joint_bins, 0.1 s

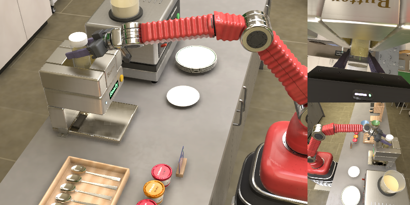R joints -14 31 67 -46 27 52, 887 128 332, 90 -11 -43, 12 99 0, 65. Camera 123 1417 1288, 26 -72 -64, -95 -30 -5

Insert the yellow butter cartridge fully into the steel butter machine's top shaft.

128 128 128 128 128 128 176
